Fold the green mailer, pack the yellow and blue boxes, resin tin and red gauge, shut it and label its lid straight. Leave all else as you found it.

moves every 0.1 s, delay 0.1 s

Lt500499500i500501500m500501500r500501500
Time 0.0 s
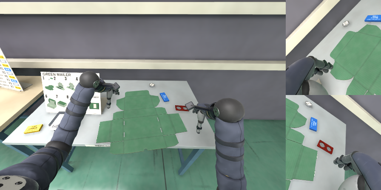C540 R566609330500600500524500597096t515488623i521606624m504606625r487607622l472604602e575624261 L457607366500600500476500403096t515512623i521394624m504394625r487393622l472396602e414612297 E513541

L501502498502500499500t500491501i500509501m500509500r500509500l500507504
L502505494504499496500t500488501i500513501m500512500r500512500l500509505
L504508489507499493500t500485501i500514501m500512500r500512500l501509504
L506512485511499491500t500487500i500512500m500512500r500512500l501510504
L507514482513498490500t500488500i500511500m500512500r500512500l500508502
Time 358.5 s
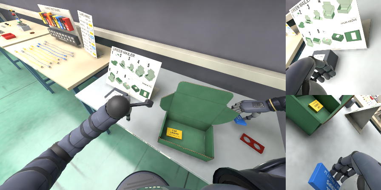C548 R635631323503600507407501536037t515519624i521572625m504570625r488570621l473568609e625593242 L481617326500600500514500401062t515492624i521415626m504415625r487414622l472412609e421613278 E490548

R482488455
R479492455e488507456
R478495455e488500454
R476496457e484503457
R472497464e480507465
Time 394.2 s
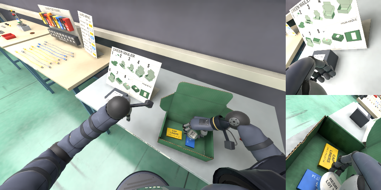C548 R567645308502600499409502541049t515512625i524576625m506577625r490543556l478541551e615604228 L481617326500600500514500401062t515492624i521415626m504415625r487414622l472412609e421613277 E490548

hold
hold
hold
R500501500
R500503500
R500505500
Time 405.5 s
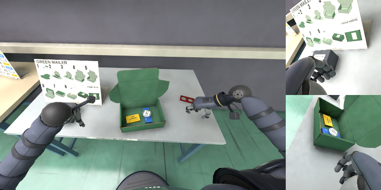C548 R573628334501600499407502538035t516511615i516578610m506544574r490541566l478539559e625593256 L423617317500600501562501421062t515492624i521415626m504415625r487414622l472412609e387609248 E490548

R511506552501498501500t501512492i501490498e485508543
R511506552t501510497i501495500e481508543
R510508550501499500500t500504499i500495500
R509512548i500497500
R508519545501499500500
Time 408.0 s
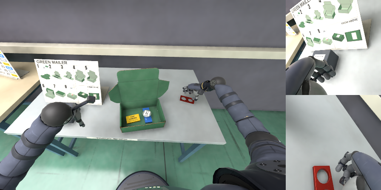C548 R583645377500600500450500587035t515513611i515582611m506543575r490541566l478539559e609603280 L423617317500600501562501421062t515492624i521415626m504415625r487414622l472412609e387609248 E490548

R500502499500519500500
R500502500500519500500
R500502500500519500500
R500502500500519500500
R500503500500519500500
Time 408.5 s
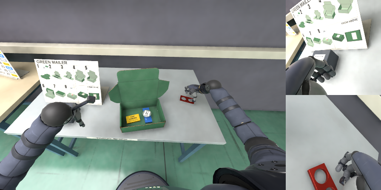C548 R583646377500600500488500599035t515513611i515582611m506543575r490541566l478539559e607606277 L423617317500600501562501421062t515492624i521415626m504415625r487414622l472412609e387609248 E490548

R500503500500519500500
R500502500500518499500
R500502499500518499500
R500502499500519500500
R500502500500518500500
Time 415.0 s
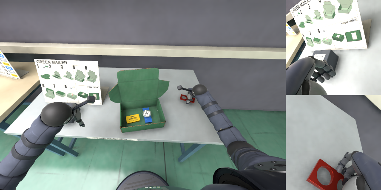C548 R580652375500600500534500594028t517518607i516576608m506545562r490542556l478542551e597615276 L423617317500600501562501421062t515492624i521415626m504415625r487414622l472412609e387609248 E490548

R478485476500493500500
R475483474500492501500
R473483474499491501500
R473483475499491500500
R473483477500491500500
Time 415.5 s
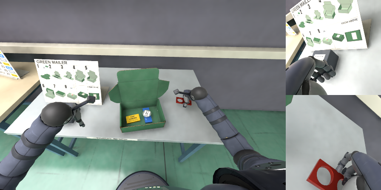C548 R567643362500600500519500598028t517518607i516576608m506545562r490542556l478542551e600616269 L423617317500600501562501421062t515492624i521415626m504415625r487414622l472412609e387609248 E490548

R472482478500491500500
R471483477499491500500
R470484478499491500500
R470485480499492501500
R468489484500493501500
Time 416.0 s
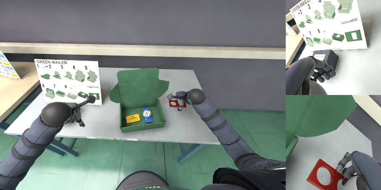C548 R551634350500600500503500600028t517518607i516576608m506545562r490542556l478542551e599617269 L423617317500600501562501421062t515492624i521415626m504415625r487414622l472412609e387609248 E490548

R465493487500493500500
R462496491500493500500t499507499r500501500
R461497493500493500500
R461498493499494500500
R461498492499494500500
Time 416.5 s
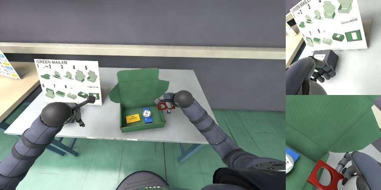C548 R531632345500600500490500600028t515518607i516576608m506545562r490543556l478542551e588621275 L423617317500600501562501421062t515492624i521415626m504415625r487414622l472412609e387609248 E490548

R461499492500494501500e478504512
R461499492500494501500
R461500493500495500500
R460500493500496500500
R460501494
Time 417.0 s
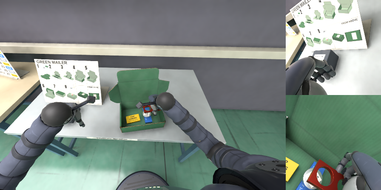C548 R509631341500600499480501598028t515518607i516576608m506545562r490543556l478542551e574623281 L423617317500600501562501421062t515492624i521415626m504415625r487414622l472412609e387609248 E490548

R461502495
R462504494
R463505495e477498510
R470512496e489495511
R479520497e495499503
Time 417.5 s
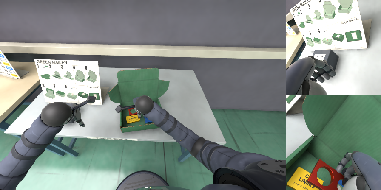C548 R489635338500600499480501598028t515518607i516576608m506545562r490543556l478542551e561623286 L423618317500600501562501421062t515492624i521415626m504415625r487414622l472412609e387609248 E490548

R490529498
R497534499
R500531499
R501522499
R501511499
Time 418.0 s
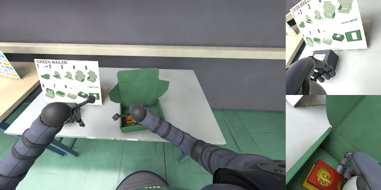C548 R486650338500600499480501598028t515518607i516576608m506545562r490543556l478542551e562626281 L423617317500600501562501421062t515492624i521415626m504415625r487414622l472412609e387609248 E490548

R500503500
hold
hold
R500500500
R501502500
R501504500
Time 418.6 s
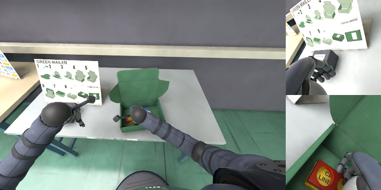C548 R486651338500600499480501598028t515518607i516576608m506545562r490543556l478542551e562626280 L423617317500600501562501421062t515492624i521415626m504415625r487414622l472412609e387609248 E490548

R500505500
R500505500
R500500500
hold
hold
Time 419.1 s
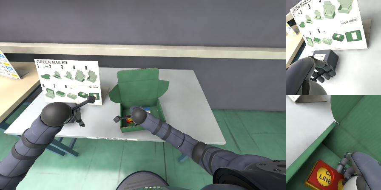C548 R487653338500600499480500598028t515518607i516576608m506545562r490543556l478542551e562626280 L423617317500600501562501421062t515492624i521415626m504415625r487414622l472412609e387609248 E490548

Rt502507498i501493498
hold
hold
R500499500t500506499i501494499
Rt500503499i501497499
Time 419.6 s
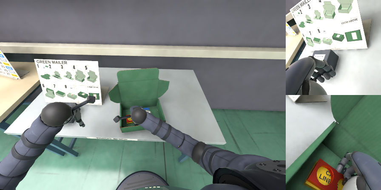C548 R487652338500600499480501598028t517518607i516576608m506545562r490543556l478542551e562626280 L423617317500600501562501421062t515492624i521415626m504415625r487414622l472412609e387609248 E490548

R500498500t500499500i499500500
Rt499498501i499501500
Rt499497502i499502502
Rt499496504i499503504
Rt499494506i499505506m500499504r500499502l500499502
Rt499496504m500499506r500498506l500499503
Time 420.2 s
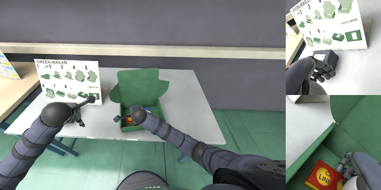C548 R486652338500600499480501598034t516514610i515580611m506545562r490543556l478542551e562626280 L423617317500600501562501421062t515492624i521415626m504415625r487414622l472412609e387609248 E490548

R500498500t499496504i500504506m500500506r500499504l501497504
R500491500t500494509i500509511m500500506r500497504l501499505
R501482500t500493511m500499505r500498504
R502471500t500495507m500499504l500500503
R503463500t502498502
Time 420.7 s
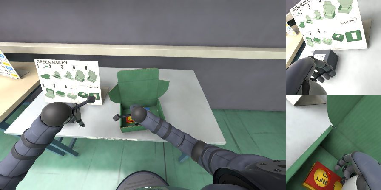C548 R487647338500600499480500598049t515504623i514592625m506544572r490539564l479540558e561625282 L423617317500600501562501421062t515492624i521415626m504415625r487414622l472412609e387609248 E490548

R508462499501500499500t502498501r500501502l500500501
R512465499m500500501l500500501
R512472499t498498500
R509480499
R505491499t499500500
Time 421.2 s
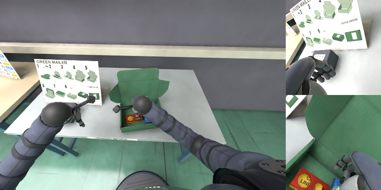C548 R491628337500600501480499598052t516501624i515592625m506543574r490540566l479539560e560622288 L423617317500600501562501421062t515492624i521415626m504415625r487414622l472412609e387609248 E490548

hold
R500500500
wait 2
Rt500498500i502503500m500500505
Rt500494500i504507501m499507525
Rt500490499i506510500m499531545
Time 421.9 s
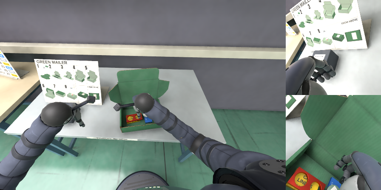C548 R492627337501600500480500598056t515499625i517596626m505544584r490540566l479539560e560622288 L423617317500600501562501421062t515492624i521415626m504415625r487414622l472412609e387609248 E490548

Rt500489499i506509499m501557542
Ri504506499m501554523
Ri503503499m501530504
Rm500512499
hold
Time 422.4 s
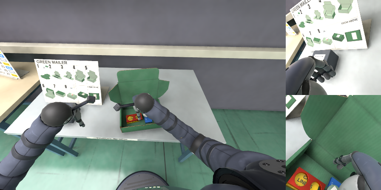C548 R492627337501600500480500598096t515488623i523604625m506604625r490540566l479539560e560622288 L423617317500600501562501421062t515492624i521415626m504415625r487414622l472412609e387609248 E490548

hold
hold
R508492502499500504500t500509501i500496500m500495500e509498501 L508501500500502500500t500494500i500505500m500505500r500505500l500504500
R518484505498501508500t500516501i500489500m500488500e516498500 L518502499501505500500i500510500m500510500r500510500l500510500
R529476507497501512500t500515501m500488500e521498498 L529502499502508501500t500495500i500504500m500505500r500505500
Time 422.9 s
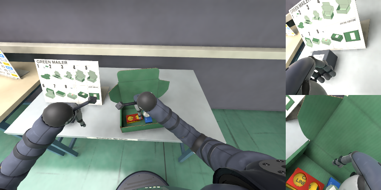C548 R496624338495600499481500598087t515497624i523597627m506601625r490540566l479539560e564622288 L427618317500600501559501419053t515488624i521420626m504419625r487419622l473418610e389610249 E490548

R536470507496501515500t500512500i500494498m500488500 L536503499502509501500t500496500i500505500m500505500r500505500l500503499
R538466507496502516500t500513500i500491499m500488500 L539503499501510501500t500496500l500501500
R538466508496502516500t500512500i500488500m500488500 L539503499501510501500t500496500
R538466509495502516500t500505500i500487500m500488500 L538503499502510501500t500496500i500503500
R537467510495502516500t500503500i500495500m500495500e523491501 L538504498502511501500t500499500i501500500
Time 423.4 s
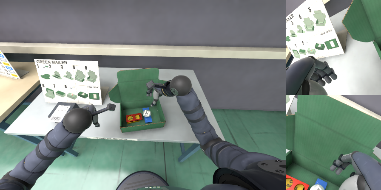C548 R515606342466594492483502599050t515515625i523580625m506581625r490540566l479539560e575620286 L446620317498600505543505410042t515482624i521425626m504424625r487424622l472422609e398614257 E490548

R533468513496502516500t500502500i500496500m500495500e526488504 L538503499502511500500i500499500
R530469516496502517500t500503500i500499500m500499500e520488507 L538503500502510500500i500499500
R526470520496501517500t500501500i500498500m500498500e519486508 L538504499501508501500
R522471523496501516500t500503500i500498500m500498500e514486510 L537505499501507501500
R522471523496502516500t499500500i500499500m500499500 L538506499501507500500
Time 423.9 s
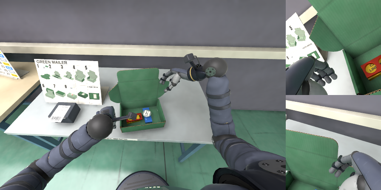C548 R529588351438578487485504599044t515518625i523576625m506576625r490540566l479539560e586613290 L467622316498600508527508404042t515482624i521425626m504424625r487424622l472422610e410617264 E490548

R521473523495502516500t500499500 L538507499501506500500
R516475523496502515500t500499500 L538507500501506500500e525503512
R509479523497502514500 L538507500501506500500e524502511
R493489524498501509500 L534510500501505500500e521502507
R476500524499501504500 L528514500501504500500
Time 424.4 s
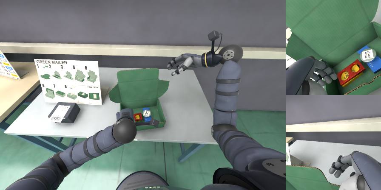C548 R533576365420558484486508599044t515517625i523576625m506576625r490540566l479539560e583609297 L489627316498599510515511402042t515482624i521425626m504424625r487424622l472422610e423619270 E490548

R464510518 L518522501
R460517510 L509528501500502499500
R466517503 L503526501
R476514498 L500520502
R488509497 L500511501
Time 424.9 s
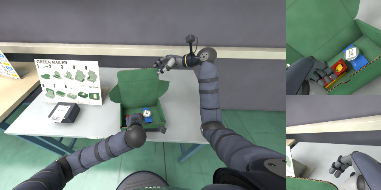C548 R517583369420558485487508599044t515517625i523576625m506576625r490540566l479539560e574612298 L493639317499599510513510401042t515482624i521425626m504424625r487424622l472422610e425622266 E490548

R497503498500500501500
hold
R500500500
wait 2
L500500500
R500500500
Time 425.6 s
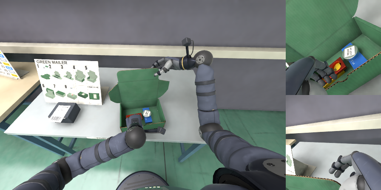C548 R516584369419557485487508599044t515517625i523576625m506576625r490540566l479539560e573613298 L493640317499599510513511401042t515482624i521425626m504424625r487424622l472422610e424622265 E490548

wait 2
Rt500505500i500495500m500495500 Lt500495500i500506500m500505500r500506500l500503500
hold
Rt500505500m500495500 Li500506500m500505500r500506500l500504500
Rt500505500i500496500m500495500 Lt500496500i500506500m500505500r500506500l500504500
Rt500505500i500496500m500495500 Li500506500m500505500r500506500l500504500
Rt500505500i500496500m500495500 Lt500496500i500506500m500505500r500506499l500504500
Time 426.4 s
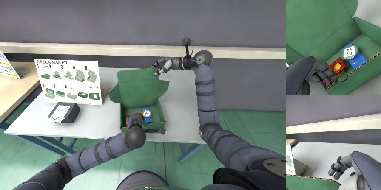C548 R516584369419557485487508599030t515524625i523569625m506569625r490540566l479539560e573613298 L493639317499599510513511401028t515476624i521434626m504432625r487433622l472428610e424622265 E490548

Rt500505500i500496500m500495500 Lt500496500i500506500m500505500r500506499l500505500
Rt500505500i500496500m500495500 Lt500496500i500506500m500505500r500506500l500505500
Rt500505500i500496500m500495500 Lt500496500i500506500m500505500l500506500
Rt500505500i500496500m500495500 Lt500496500i500507499m500505500r500505500l500506500
Rt500505500i500496500m500495500 Lt500496500i500507499m500505500r500506500l500506500
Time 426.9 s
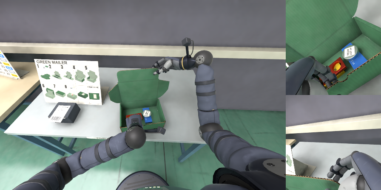C548 R516584369419557485487508599014t515532625i523562625m506560625r490540566l479539560e573613298 L493639317499599510513511401013t515470624i521444626m504440625r487442622l472437610e424622265 E490548

Rt500505500i500495500m500495500 Lt500495500i500501500m500505500r500506500l500506500
Rt500505500i500495500m500495500 Lt500495500m500505500r501505500l500506500
Rt500505500i500495500m500495500 Lt500495500i500499500m500505500r501501500l500506500
Rt500506500i500495500m500495500 Lt500495500m500504500l501505500
Rt500501500i500495500m500499500 Lt500495500
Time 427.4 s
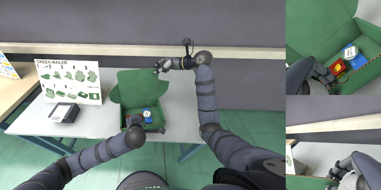C548 R516584369419557485487508599002t515538625i524556625m506554626r490540566l479539560e573613298 L493639317499599510513511401003t515464624i521445626m504447626r488447622l472445610e424622265 E490548

Rt500504499i500499500m500498499 Lt500499499i500502499m500501499r500501499l500504499
Rt501516494i499495498m500492496r500500499l500500499 Lt501487495i499508497m501505497r500502499
Rt503529487i497490494m499487492r500500497l501500497 Lt503475489i499514495m501508496r500503498l501502499
Rt504535482i496485493m498483490 Lt504468484i499516493m501510495r500504498
Ri497485493m498483490r500500497l501501497
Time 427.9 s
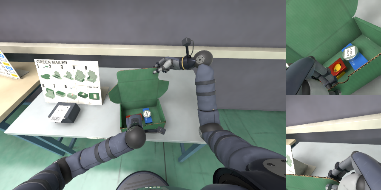C548 R516584369419557485487508599000t515541624i523553625m507553626r490540564l479539558e573613298 L493640317499599510513510401000t516461624i521448625m504448625r488448621l473449609e424622265 E490548

Rt504533483r500500497
Rr500500497l500500498 Ll500501500
Rm499483490r500500497l500500498 Lt502468484
Li494515493
Rr500501497l500501498
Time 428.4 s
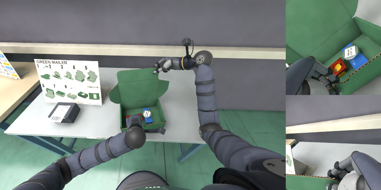C548 R516584369419557485487508599000t515541625i525553625m506553626r490540560l479540554e573613297 L493640317499599510513511401000t517461624i525449625m504449625r487449621l473449609e424622265 E490548

hold
Li492516492
Rr499501499l500501498
hold
R500499499501500500500
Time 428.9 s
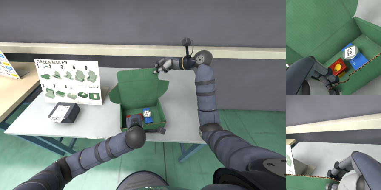C548 R516584369419557485487508599000t516541625i525553625m507553625r490542557l478542551e573613297 L493639317499599510513511401000t517461624i524449625m504449625r487449621l473449609e424622265 E490548

R501499497506500500500t504533482r500501499 Li495517491r501503499l501501499
R501499496511500501500
R501499494514500502500
R501499493515500503500
R502500493516500503500
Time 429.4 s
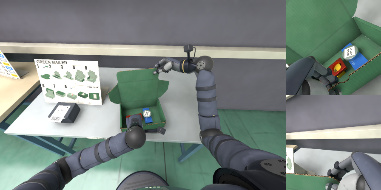C548 R516584367418557496487488598000t517541624i526554625m507552625r490542556l478542551e574618291 L493640317499599510513511401000t517461624i523449625m504449625r488449621l473449609e424622265 E490548

R501501494516500502500
R501501494516500502500t503532483i494483492
R501502494516500503500e494514479
R501502493516500503500e493513478
R501502494516500502500e495511478 Ll501500500
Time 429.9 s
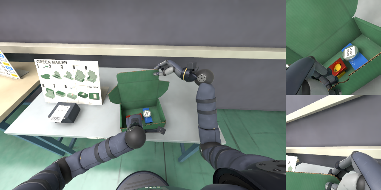C548 R517584364416552513488459590000t517542624i523556626m507551625r490542556l478542551e572625280 L493639317499599510513511401000t517461624i523449625m504449625r488449621l473449609e424622265 E490548

R501503493516500502500e496510478
R501505493516499502500t501531484i496480490m498486491e496510478
R501505493515499502500
R500506493515500502500
R500506493516500502500t497531484m499489494
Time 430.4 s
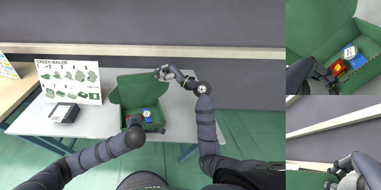C548 R517585361414543527490434574000t522542624i529557626m506549624r490542556l478542551e569630268 L493639317499599510513511401000t517461624i523449625m504449625r488449621l474448609e424622265 E490548

R499506494515499502500e501505483
R499506497509499501500t494531484i490480491e503502490 Lt502469484i497518490l499500500
Re501501496
hold
R498503502500500500500 Li500517492r501504498
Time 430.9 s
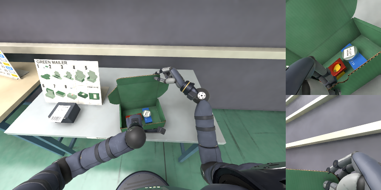C548 R518586359413538532491424565000t523542624i530557626m505549624r490542556l478542551e570631264 L493639317499599511513511401000t516460624i519448624m504449625r488449621l473448609e424622265 E490548

Rt492531484i489478490
R498504501501500500500
R499506498507499501500t492530484i490475488m500490494 Li502516493r500503499
R499508496512499501500e499503488
R500510496514500502500t492528485m499490494e502502487
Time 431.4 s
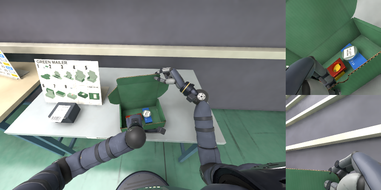C548 R518586359413533536492418557000t522544624i524558626m508550624r490542556l478542551e569631262 L493639317499599511512511401000t516460624i517448625m504448625r488448621l473448609e424622265 E490548

R499512497514500502500t491528485i495475488m498492496e499502488
R499514497513500502500t490527485m499490494e495503490 Lt502470485m501510495r501504498
R499514498513500502500t491526486m501487492e492503492
R499514498513500502500t490525486m498488493e490503494
R499514498513500501500e490502496
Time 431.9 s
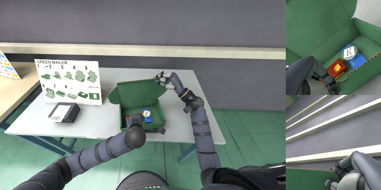C548 R518589356412519543496406533000t520545623i523558626m503552625r490542556l478542551e567632257 L493639317499599511513511401000t516460624i517448625m505448625r488448621l473448609e424622266 E490548

R499514499513500501500t490525487m502483490e492502499
R500513499512499502500m503480488e495501501
R500509500507499501500e498500501
Rt491526486i496477489m500483491 Li502517492l499501500
Rt490528485i496478490m499485492
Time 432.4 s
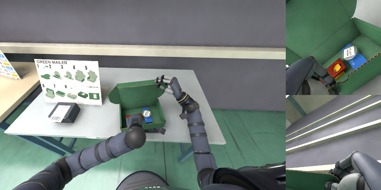C548 R518592355412509546498401517000t518543624i523556626m506553626r490542556l478542551e565633257 L493639317499599511513511401000t516460624i519448625m506448625r488448621l473448609e424622265 E490548

hold
R499504501500499500500 Lt500470485m499510495r500503499l501501500
R499507500505499500500e499500502
R500510500510500501500e499500504 Ll502502499
R500511500513500501500e494500506
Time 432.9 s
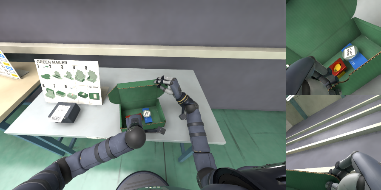C548 R518594355412505546499400509000t517543624i523556626m505553626r490542556l478542551e565633258 L493639317499599511513511401000t517461624i523449625m504449625r488449621l473449609e424622265 E490548

R499511500513499501500t490527485m499484490e489500509
R499511501513499502500e488499511 Lm501509495l501500500
R499512501513499502500i496479490m499484491
R499511502513499501500i496481490m497487493
R500510502512500501500m498486492
